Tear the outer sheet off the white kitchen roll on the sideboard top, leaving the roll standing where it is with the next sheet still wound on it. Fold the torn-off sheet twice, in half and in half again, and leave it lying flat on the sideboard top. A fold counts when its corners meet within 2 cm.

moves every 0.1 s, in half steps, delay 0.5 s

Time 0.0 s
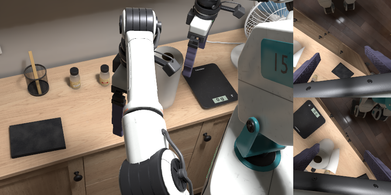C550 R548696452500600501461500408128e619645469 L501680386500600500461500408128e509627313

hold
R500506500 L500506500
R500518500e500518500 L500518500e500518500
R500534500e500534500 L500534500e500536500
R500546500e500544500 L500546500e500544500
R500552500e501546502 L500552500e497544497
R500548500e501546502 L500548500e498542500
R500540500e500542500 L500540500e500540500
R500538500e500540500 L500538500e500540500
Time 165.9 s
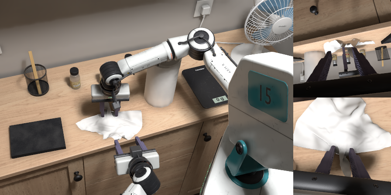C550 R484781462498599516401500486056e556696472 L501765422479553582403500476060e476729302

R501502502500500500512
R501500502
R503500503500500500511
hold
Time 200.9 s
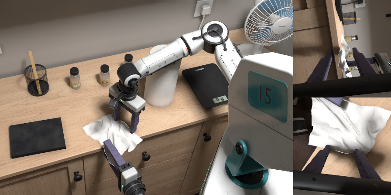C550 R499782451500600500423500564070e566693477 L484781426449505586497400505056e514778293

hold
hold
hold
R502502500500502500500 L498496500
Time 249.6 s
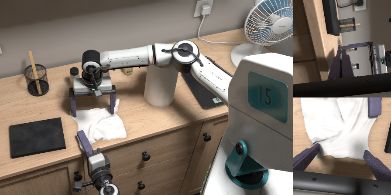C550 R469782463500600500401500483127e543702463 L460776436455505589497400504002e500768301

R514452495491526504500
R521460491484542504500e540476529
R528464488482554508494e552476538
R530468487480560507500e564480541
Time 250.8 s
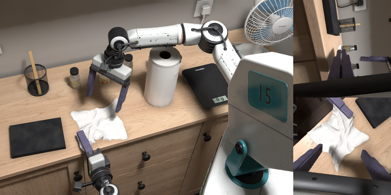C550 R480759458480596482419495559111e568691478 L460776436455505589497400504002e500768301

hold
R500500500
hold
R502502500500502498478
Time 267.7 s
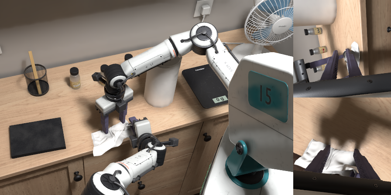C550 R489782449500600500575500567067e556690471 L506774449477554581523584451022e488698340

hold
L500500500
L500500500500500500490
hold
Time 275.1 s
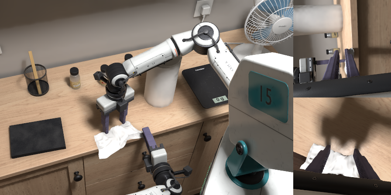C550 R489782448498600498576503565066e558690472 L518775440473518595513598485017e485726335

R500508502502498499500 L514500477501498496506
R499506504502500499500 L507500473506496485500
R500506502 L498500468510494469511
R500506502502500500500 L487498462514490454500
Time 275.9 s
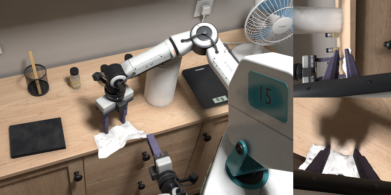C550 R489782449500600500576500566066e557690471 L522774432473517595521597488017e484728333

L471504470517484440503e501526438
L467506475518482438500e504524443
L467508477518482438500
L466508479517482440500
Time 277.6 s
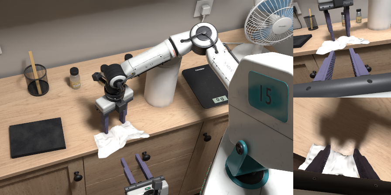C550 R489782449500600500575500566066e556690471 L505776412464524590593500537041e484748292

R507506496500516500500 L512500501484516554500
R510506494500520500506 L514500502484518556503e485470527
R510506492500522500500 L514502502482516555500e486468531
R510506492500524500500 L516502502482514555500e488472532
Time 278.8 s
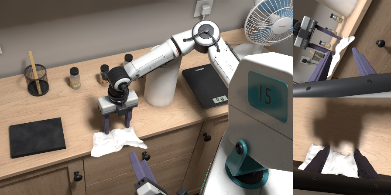C550 R492782446500600500592500540069e558688471 L512777414468516593555584504059e479738306

L503502503497502514500
hold
R502506499500500498503
R502506499500500500497
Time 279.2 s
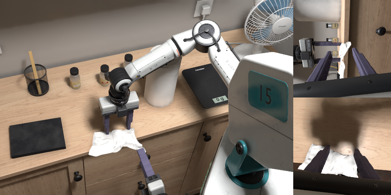C550 R493782445500600501594500533069e558687471 L516779417469511595513599492059e481735318

R502506500500500500500
hold
hold
hold
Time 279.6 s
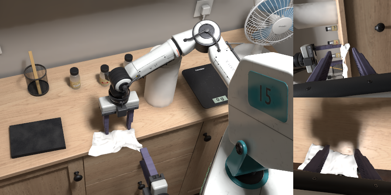C550 R493782445500600500595500533072e558687471 L516779418470510595506599491059e481734320

hold
L498506510503496503500
L497512522505492505500
R502506500500500500503 L494512532507492506500
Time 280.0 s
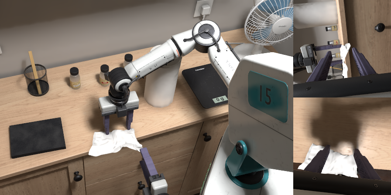C550 R493782445500600500594500533069e558687471 L516779418470511595507599491059e481734320

L488510538507492504500
L482506545505494503500
L481500549501494502500
R502506500500500500497 L480498546501494502500
L483494541501496502500
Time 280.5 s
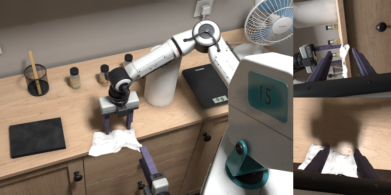C550 R493782445500600500594500533069e558687471 L515781422465506594504600495059e484739324

L489486526
R502506500500500500509 L495476513
L499476504500500500500
L500480502
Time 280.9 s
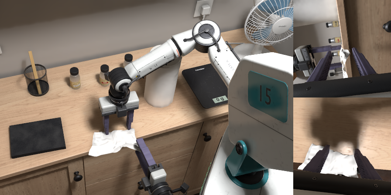C550 R493782445500600500594500533072e558687471 L511781432461502592501600498059e488741329

hold
L500496500
R502506499
R505506495
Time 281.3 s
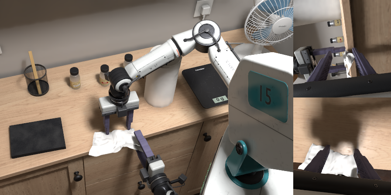C550 R493782445500600500594500533070e558687471 L510777436460502592501600498059e487739331

R508506492
R509506490
R509506488
R509506488
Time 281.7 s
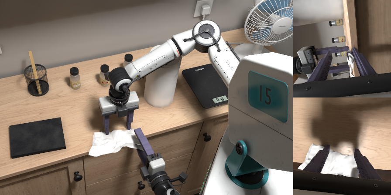C550 R493782445500600500594500533071e558687471 L510775436460502592501600498059e487738331

R509506490
R509506490
hold
hold
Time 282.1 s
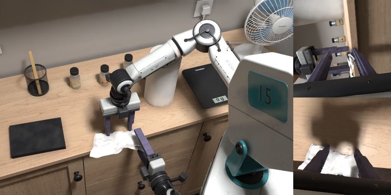C550 R494782444500600500594500533071e558687471 L510775436460502592501600498059e487738331

hold
L500504500500500500481
L502510500500500500461
L502514500
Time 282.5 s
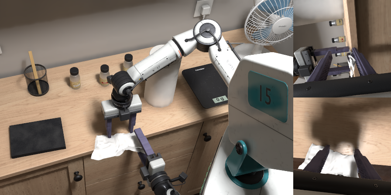C550 R495782441500600500594500533071e558686471 L510775436460502592501600498059e487738331

L500516500500500500460
L500516500
L500516500500500500460
L500514500500500500477
L500512500
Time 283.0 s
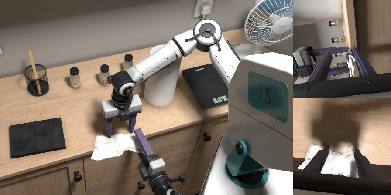C550 R495782441500600500594500533071e558686471 L510777436460502592501600498059e488739331

hold
hold
hold
R504488499
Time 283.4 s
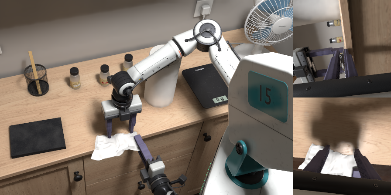C550 R495782441500600500594500533071e558686471 L510780436460502591501600499003e488741331

R500472498500502500490
R484466496500504500490
R468472494500508500460
R454486493500510500460
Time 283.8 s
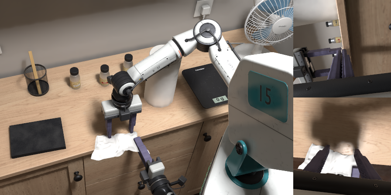C550 R495782441500600500594500533071e558686471 L510781436460502591501600499002e489742331

R446496493500512500460
R444502492500512500460
R452510492500510500460
R470522495500506500472
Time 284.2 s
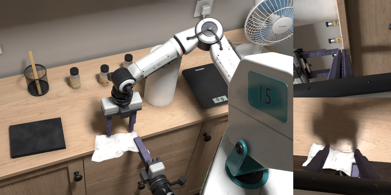C550 R494777441500600500595500532071e559685471 L510781436460502591501600499002e489742331

R488534497
R498532501
R500522502
hold
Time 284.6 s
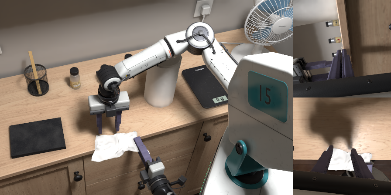C550 R482776439500600500597500523031e548687463 L510781436460502591501600498002e489742331

hold
hold
hold
hold
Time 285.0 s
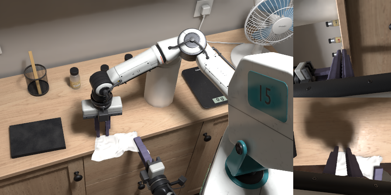C550 R479782439501600500598500521012e546690463 L510781436460502591501600498002e489742331

L500496502501500494500
L500492502503500488500
L498486500503500478500
L496480499505500470500
L494476499509500463500
L492472500511500457500
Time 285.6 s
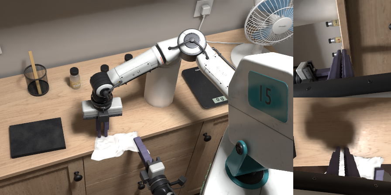C550 R479782439500600500598500521012e546690463 L510781436460502591501600499002e489742331

R501506504 L487470501510500451500
R500506508 L484468504511500449500e483488469
R498506516 L480468507514500446500e484488467
R497506520 L475470508514500444500
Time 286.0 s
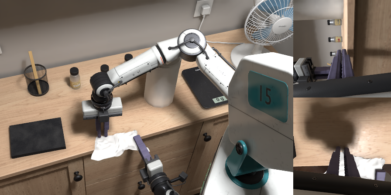C550 R479782439500600500598500521012e546690463 L510778436460506592519598502002e486741327

R498506522 L471472509515500442500
R498506524 L471474509513500441500
R499506529 L466478510512502443500
R498506531 L465480510514502444500
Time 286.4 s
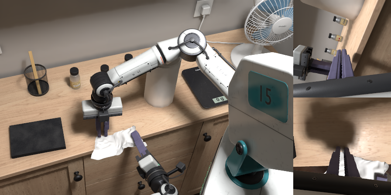C550 R479782439500600500598500521012e546690463 L507772436463512592549587509002e484739322

R497506530 L463484507515500442500
R497506528 L463488507513500441500
R497506528 L463494509512500443500
R497506526 L461498509512500443500
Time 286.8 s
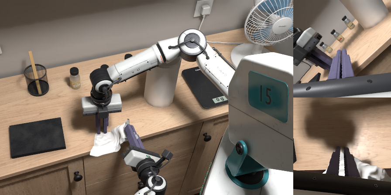C550 R478782443500600499598500521012e547691464 L502765438469518593581556516002e481738314

R498506522 L461502507513500441500
R499506520 L462504505513500441500
R500506516 L464508503512500445500
R499506512 L467512500513500448500
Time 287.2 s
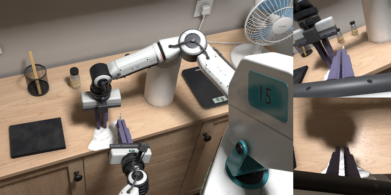C550 R478782450500600499598500521012e548692465 L493761440479520596598508519002e480740305

R500506508 L470514497513498450500
L474518496510498451500
L478518497509500455500
L480518497508500459500
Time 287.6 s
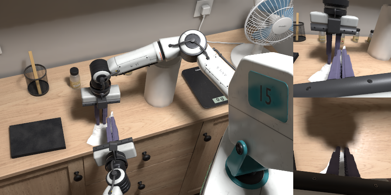C550 R477782453500600499598500521012e548693465 L484762441488518598591464518002e482744301

L484514498507500465500
L490512499507500473500
L494512500505500481500
L496508501503500488500
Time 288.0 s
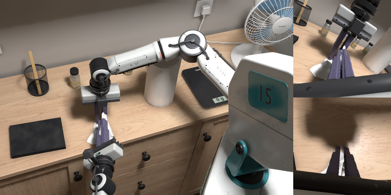C550 R477782454500600499598500521012e548693465 L479765441494513599571431514002e484749299

L498502501
hold
hold
L498506501498500493500
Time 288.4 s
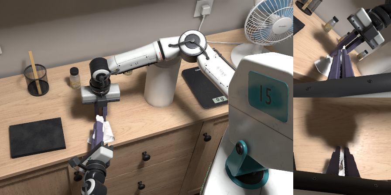C550 R477782454500600500598500521012e548693465 L476768440496509600554416510002e486751299

L494510500498502485500
L490514499498506477500
L487516501499506471500
L487518501497506470500
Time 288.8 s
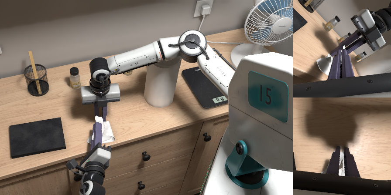C550 R477782454500600500598500521012e548693465 L475768440497508600549413509002e486752299

L489518501497506470500
L489518501499502473500
L493520502500500475500
L495520505500500477500
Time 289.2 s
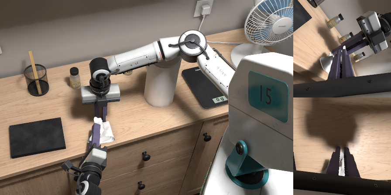C550 R477782454500600500598500521012e548693465 L474771440501510600538408509002e484749300

L495518505500500477500
L495514503501500482500
L497510503499500487500
L500506502500500494500
